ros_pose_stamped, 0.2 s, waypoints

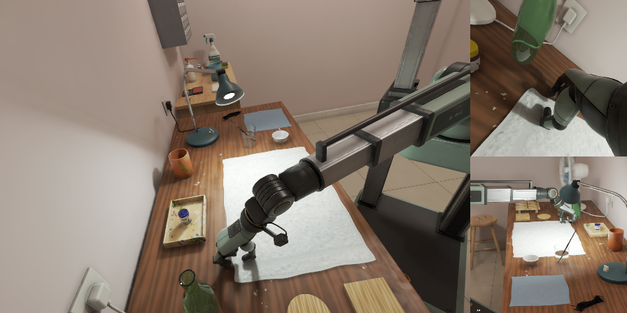R 719 -351 -1, 0 0 -100, 74 -67 0, 15, tips 17 26 107, 18 68 108, 7 44 74, -10 40 66. Camera 914 -93 567, -57 -58 -58, -63 77 -14
pose: {position: {x: 0.7191, y: -0.3512, z: -0.0007}, orientation: {x: -0.915, y: -0.405, z: 0.000, w: 0.002}}
gripper: {position: 0.0147}
thumb: {thumb_x: 0.0172, thumb_y: 0.0262, thumb_z: 0.1066}
index: {index_x: 0.0177, index_y: 0.0679, index_z: 0.1077}
middle: {middle_x: 0.0067, middle_y: 0.0440, middle_z: 0.0736}
ring: {ring_x: -0.0098, ring_y: 0.0405, ring_z: 0.0658}

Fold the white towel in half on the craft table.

pose: {position: {x: 0.7191, y: -0.3514, z: -0.0044}, orientation: {x: -0.915, y: -0.404, z: 0.000, w: 0.002}}
gripper: {position: 0.0150}
thumb: {thumb_x: 0.0170, thumb_y: 0.0265, thumb_z: 0.1059}
index: {index_x: 0.0177, index_y: 0.0680, index_z: 0.1077}
middle: {middle_x: 0.0067, middle_y: 0.0440, middle_z: 0.0737}
ring: {ring_x: -0.0098, ring_y: 0.0405, ring_z: 0.0659}
